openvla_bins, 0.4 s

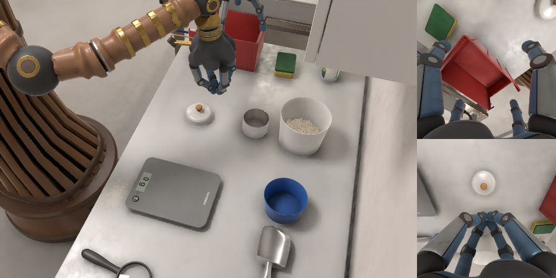R 24 -149 1184, 11 63 77, 88 -43 22, 5, tips 0 -11 180, 11 1 181, 0 14 180, -12 1 180. L 66 -379 1327, -1 63 78, -29 74 -60, 195, tips 0 110 179, 110 0 179, 0 -110 179, -110 0 179. Camera 1866, 1 -63 -78

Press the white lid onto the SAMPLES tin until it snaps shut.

104 135 144 127 129 127 27 128 121 128 135 128 128 128 135 128 121 128 128 128 128 128 128 128 128 255 128 128 128 128 128 128 128 128 128 128 128 128
